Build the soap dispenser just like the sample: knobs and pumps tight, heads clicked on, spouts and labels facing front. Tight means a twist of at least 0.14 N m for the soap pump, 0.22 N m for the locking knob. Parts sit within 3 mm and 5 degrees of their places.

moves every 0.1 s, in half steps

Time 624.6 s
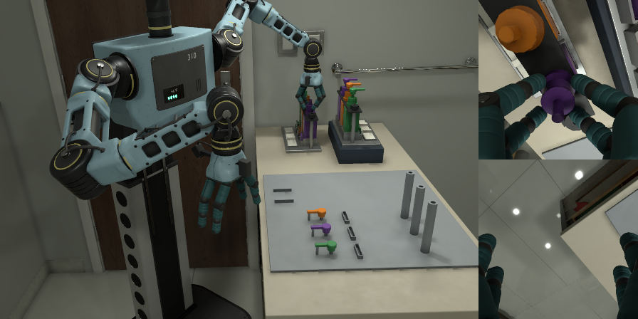C525 R491620441500600500563500578112t519434631i519566631m481566631r481434631e420594440 L564638658500600500587500451022t519519631i519481631m481481631r481519631e501541656

Lt500499500i500501500m500501500r500498500
Lt500495500i500505500m500505500r500494500
hold
Lt500495500i500505500m500505500r500494500
Lt500495500i500505500m500505500r500494500
Lt500495500i500505500m500501500r500499500
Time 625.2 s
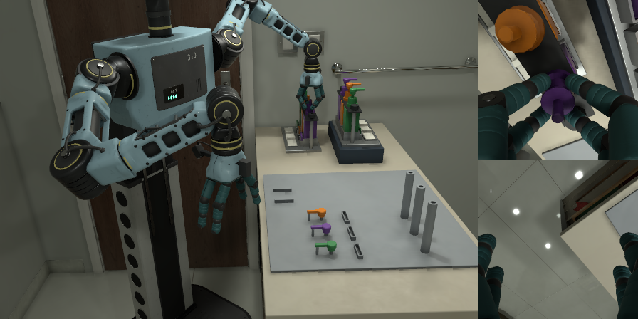C525 R491620441500600500563500578112t519434631i519566631m481566631r481434631e420594440 L564638658500600500587500451013t519514631i519485631m481485631r481514632e501541656

Lt500499499i500502499m500502499r500497499
Lt500495498i500508497m500509497r500491496
Lt500492496i500513494m500515494r500485493
Lt500493497i500511495m500512495r500488495
hold
Lr500488495
Li500510496
